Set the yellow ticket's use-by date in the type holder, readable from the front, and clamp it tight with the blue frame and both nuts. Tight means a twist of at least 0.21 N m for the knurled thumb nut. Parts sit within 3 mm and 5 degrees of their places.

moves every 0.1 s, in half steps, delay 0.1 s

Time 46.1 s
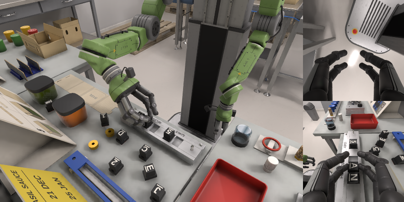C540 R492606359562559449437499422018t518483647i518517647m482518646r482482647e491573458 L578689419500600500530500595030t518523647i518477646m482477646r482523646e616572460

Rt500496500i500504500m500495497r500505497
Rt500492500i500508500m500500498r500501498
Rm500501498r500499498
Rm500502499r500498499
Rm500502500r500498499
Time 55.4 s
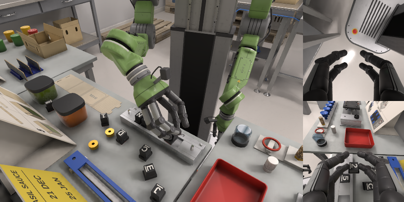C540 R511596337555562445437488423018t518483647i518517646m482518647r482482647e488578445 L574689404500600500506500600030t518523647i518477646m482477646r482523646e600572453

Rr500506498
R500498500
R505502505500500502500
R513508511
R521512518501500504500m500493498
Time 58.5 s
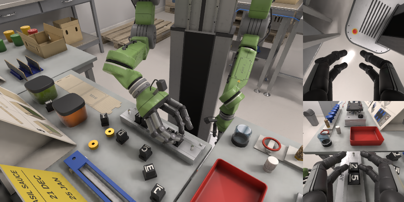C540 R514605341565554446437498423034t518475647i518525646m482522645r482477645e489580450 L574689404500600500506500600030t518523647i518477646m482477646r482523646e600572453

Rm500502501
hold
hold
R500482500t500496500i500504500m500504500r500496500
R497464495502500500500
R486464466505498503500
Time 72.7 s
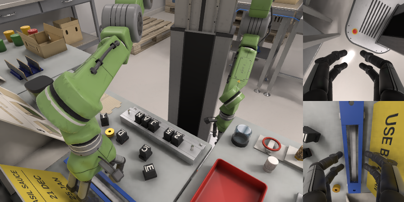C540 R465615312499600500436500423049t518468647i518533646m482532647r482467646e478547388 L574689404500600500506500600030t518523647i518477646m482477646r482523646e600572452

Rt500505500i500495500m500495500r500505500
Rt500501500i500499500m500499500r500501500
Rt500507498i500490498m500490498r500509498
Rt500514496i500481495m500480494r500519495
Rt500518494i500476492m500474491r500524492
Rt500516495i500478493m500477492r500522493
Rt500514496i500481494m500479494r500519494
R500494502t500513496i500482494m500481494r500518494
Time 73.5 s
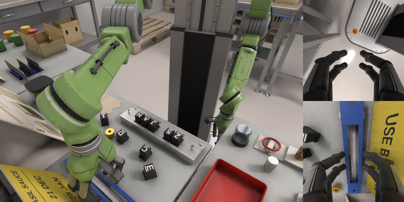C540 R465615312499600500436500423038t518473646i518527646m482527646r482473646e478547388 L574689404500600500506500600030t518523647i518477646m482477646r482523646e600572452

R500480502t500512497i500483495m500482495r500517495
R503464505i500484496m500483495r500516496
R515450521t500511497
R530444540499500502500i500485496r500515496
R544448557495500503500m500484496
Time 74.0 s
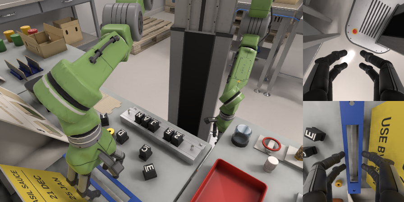C540 R467607314499600499436499423039t518473646i518527646m482527646r482473646e480548393 L574689404500600500506500600030t518523647i518477646m482477646r482523646e600572452

R558460571495498505500
R563478578495500505500
R566492579495500505500
R564500579497500505500
R562500578497500505500
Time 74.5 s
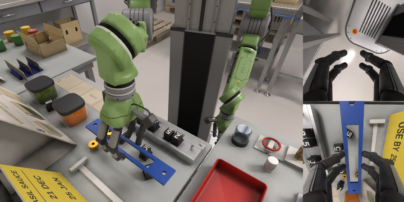C540 R481600331495600493437491423039t518473646i518527646m482527646r482473646e488556410 L574689404500600500506500600030t518523647i518477646m482477646r482523646e600572452

R558502571497500503500
R552506564497500503500
R543510553499500502500
R537512545499500502500
R529512534t500510497i500486496m500485496r500514496
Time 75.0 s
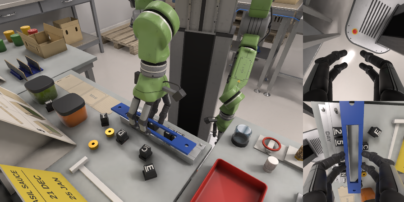C540 R495601349491599488437485424039t518473646i518527646m482527646r482473646e493561429 L574689404500600500506500600030t518523647i518477646m482477646r482523646e600572452

R521510526500500500500
R510504514
hold
hold
hold
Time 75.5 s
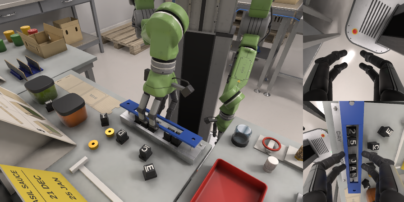C540 R500603354490599488437484424039t518473646i518527646m482527646r482473646e493562435 L574689404500600500506500600030t518523647i518477646m482477646r482523646e600572452

hold
hold
R500500500
hold
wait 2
R501504504500500502500
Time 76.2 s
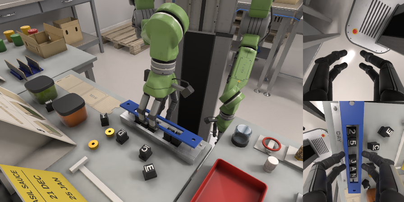C540 R500603354490599488437484424039t518473646i518527646m482527646r482473646e493562434 L574689404500600500506500600030t518523647i518477646m482477646r482523646e600572452

R503510503
R503512503
R500510502t500511497i500485496m500484495r500515496
R498508500
R496506499
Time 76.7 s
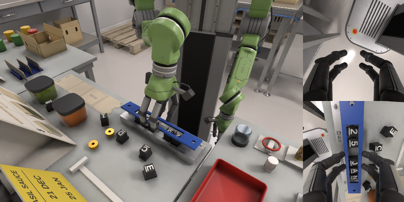C540 R500606354489599488437484424039t518473646i518527646m482527646r482473646e493563435 L574689404500600500506500600030t518523647i518477646m482477646r482523646e600572452

R497504497
R498504499
R498504499507500494500
R498506499514500489500
R498506499515500486500
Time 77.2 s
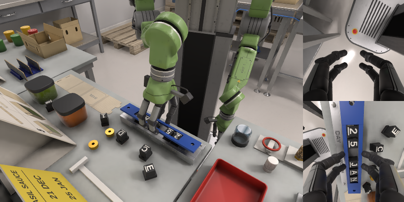C540 R499608354493600493437490423039t518473646i518527646m482527646r482473646e493562432 L574689404500600500506500600030t518523647i518477646m482477646r482523646e600572452

R498508499514500489500
R498512500509500494500
R499514502503500497500
R500512502
R500508502
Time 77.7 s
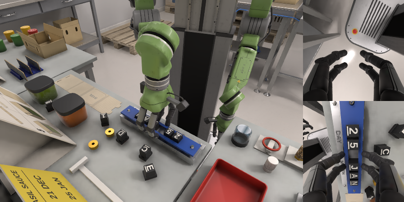C540 R499611353499600500437499423039t518473646i518527646m482527646r482473646e492561429 L574689404500600500506500600030t518523647i518477646m482477646r482523646e600572452

R500504502
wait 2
Rt500508498i500489497m500488497r500511497
Rt500503499i500496499m500496499r500504499
Rt500499500i500501500m500501500r500499500
Rt500499500i500501500m500501500r500499500
Rt500498500i500502500m500502500r500498500
Rt500498500i500502500m500502500r500498500
Rt500494500i500505500m500505500r500495500
Rt500495500
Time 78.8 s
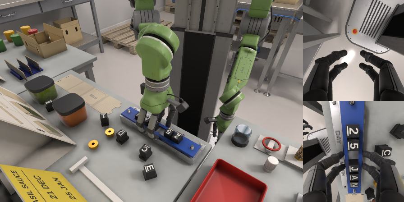C540 R499612354499600500437499423045t518470646i518530646m482530646r482470646e492562429 L574689404500600500506500600030t518523647i518477646m482477646r482523646e600572452

Rm500504500
hold
hold
hold
R498484500t500505500i500495500m500494500r500505500
R496466501500498500500t500511500i500489500m500489500r500511500
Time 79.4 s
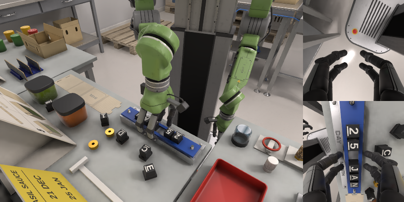C540 R499610353499600500437499423052t518466646i518534646m482534646r482466646e492561429 L574689404500600500506500600030t518523647i518477646m482477646r482523646e600572452

R485456499500488500500t500512500i500488500m500488500r500512500
R470458495500474500500t500511500i500489500m500489500r500511500
R457472492500450500500t500504499i500494499m500494499r500506499
R448488490502428500500t500501500i500499500m500499500r500501500
R440500488502418500500t500501500i500498500m500498500r500502500e483520481 Le500498500
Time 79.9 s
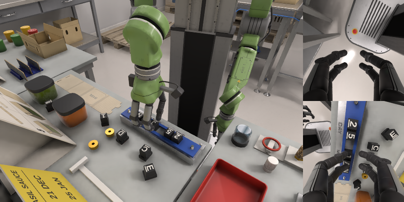C540 R492602352499600499460499408026t518479646i518521646m482521646r482479646e491558427 L574689404500600500506500600030t518523647i518477646m482477646r482523646e600572452

R433504487500418500500t500508498i500489497m500489497r500511497
R431504487500418500500t500501500i500499500m500499500r500501500
R433504487500416500500t500503499i500496499m500496499r500504499
R433504487500416500500t500498502i500504502m500504502r500496502
R433504487500418502500t500499501
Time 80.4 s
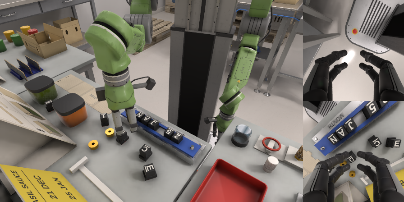C540 R473604348500600500542500409018t518482646i518516645m482517645r482484645e484563421 L574689404500600500506500600030t518523647i518477646m482477646r482523646e600572452

R433502487499418502500e475500481
R436502488498418500500
R440502489500424500500
R446502490500432502500
R457502492499446502500
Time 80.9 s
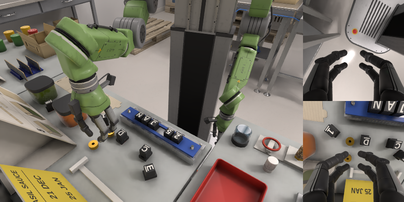C540 R456605344500600500591500459021t518481647i518519647m482519647r482482647e477563415 L574689404500600500506500600030t518523647i518477646m482477646r482523646e600571452

R468500495499460502500
R484500500500478500500
R496498501500492500500
R500498502
hold
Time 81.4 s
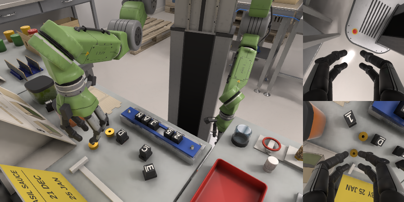C540 R452605343500600500597500477021t518481647i518519647m482519647r482481647e475564413 L574689404500600500506500600030t518523647i518477646m482477646r482523646e600571452

hold
hold
R500518502t500502499i500497499m500497499r500502499
R502536501t500505498i500492497m500492497r500508497
R502542501t500501499i500498499m500498499r500502499
R502536501t500504499i500494498m500494498r500506498
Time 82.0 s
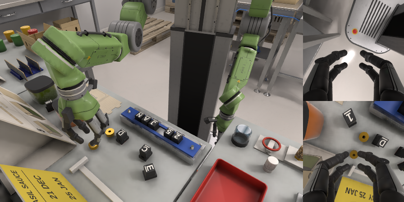C540 R452610343500600500597500477014t518484645i518514645m482515645r482485645e476567414 L574689404500600500506500600030t518523647i518477646m482477646r482523646e600571452

R500530502t500507498i500490497m500490497r500510497
R500522502t500508498i500488496m500488496r500512496
R500512502t500497502i500506503m500506503r500494503
Rt500493503i500512504m500510504
Rt500492503i500514505r500488504
